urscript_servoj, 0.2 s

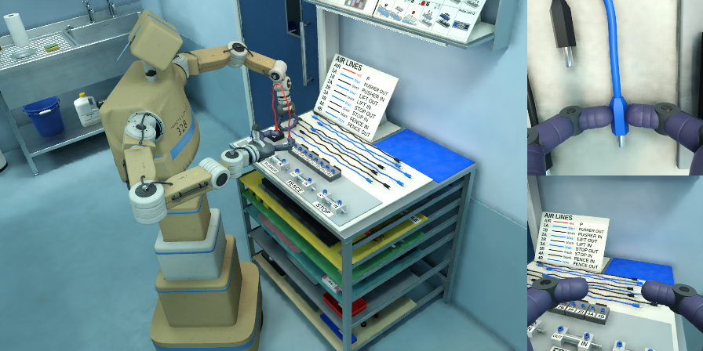R joints 69 75 -73 123 -5 2 173, 475 -198 374, 64 76 -9, 77 -64 0, 40, tips 0 -29 130, 0 28 131. L joints 85 46 -118 58 -54 18 142, 453 453 11, 7 -12 -99, -84 -55 0, 9, tips 0 16 129, 0 -10 128. Torso joints 584. Base. Camera 566 -1502 1157, -11 81 -58, 99 6 -10
servoj([1.1993, 1.3125, -1.2790, 2.1485, -0.0802, 0.0389, 3.0117]) # right
rq_move(174) # right
set_thumb([0.000, -0.029, 0.130]) # right
set_index([0.000, 0.028, 0.131]) # right
servoj([1.4805, 0.7970, -2.0590, 1.0166, -0.9365, 0.3101, 2.4733]) # left
rq_move(237) # left
set_thumb([0.000, 0.016, 0.129]) # left
set_index([0.000, -0.010, 0.128]) # left
set_torso([0.584])
set_base([0.000, 0.000, 0.0000])

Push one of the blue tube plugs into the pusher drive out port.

rq_move(175) # right
set_index([0.000, 0.028, 0.130]) # right
servoj([1.4849, 0.7974, -2.0577, 1.0206, -0.9416, 0.3088, 2.4749]) # left
rq_move(255) # left
set_thumb([0.000, 0.014, 0.128]) # left
set_index([0.000, -0.007, 0.128]) # left
set_base([0.000, 0.000, -0.0003])
